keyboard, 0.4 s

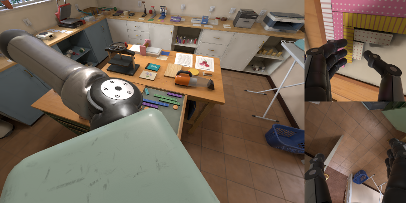R 462 285 -247, 0 100 0, -44 0 90, 126, tips 0 -75 145, 23 74 147, 0 74 147, -23 74 147. L -341 673 500, 28 96 -7, -93 29 23, 33, tips 0 26 145, 23 -24 146, 0 -24 147, -23 -25 147. Base. Head 64 52. Camera 728, 0 79 62, 100 0 0

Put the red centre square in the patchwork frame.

L> d3 r15 i1 j5 x1
